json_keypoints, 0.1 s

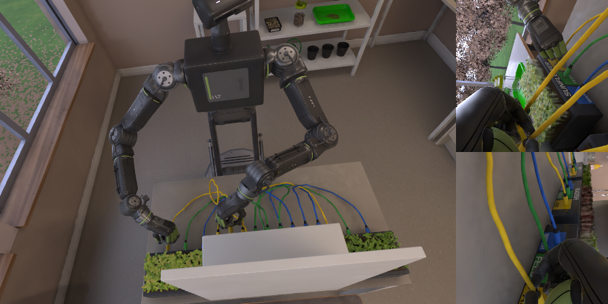R 564 -299 31, 65 0 -76, 0 100 0, 0, tips 18 37 105, 19 53 107, 7 44 71, -10 40 63, -21 39 57. L 575 -41 206, 57 -3 -82, 0 100 -3, 0, tips 18 -37 105, 19 -53 107, 7 -43 70, -10 -40 62, -21 -40 56. Base. Camera 830 13 1035, -55 -4 -83, 7 99 -10
{"right": {"points": [486.6, -299.5, 122.3, 564.1, -309.3, 30.6, 564.1, -289.3, 30.7], "thumb": [18.0, 37.1, 105.2], "index": [19.2, 53.3, 107.2], "middle": [6.6, 43.7, 70.9], "ring": [-10.0, 40.3, 63.1], "little": [-21.3, 39.3, 56.6]}, "left": {"points": [506.6, -38.3, 304.3, 575.5, -31.3, 205.7, 575.4, -51.3, 206.3], "thumb": [17.6, -36.9, 105.1], "index": [19.4, -53.4, 107.4], "middle": [6.6, -43.5, 69.7], "ring": [-9.8, -40.4, 61.8], "little": [-20.8, -40.1, 55.6]}, "base": [0.0, 0.0, 0.000]}

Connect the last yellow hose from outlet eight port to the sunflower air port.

{"right": {"points": [486.6, -299.6, 122.7, 564.1, -309.4, 31.1, 564.2, -289.4, 31.2], "thumb": [20.5, 56.0, 93.3], "index": [23.7, 34.8, 94.2], "middle": [6.6, 43.7, 67.9], "ring": [-10.1, 40.4, 61.1], "little": [-20.3, 39.3, 55.1]}, "left": {"points": [506.6, -38.0, 304.7, 575.6, -31.1, 206.3, 575.5, -51.1, 206.9], "thumb": [19.5, -52.6, 96.1], "index": [22.0, -37.3, 96.3], "middle": [6.6, -43.5, 66.7], "ring": [-9.8, -40.4, 58.8], "little": [-20.9, -39.7, 54.2]}, "base": [0.1, 0.0, 0.000]}
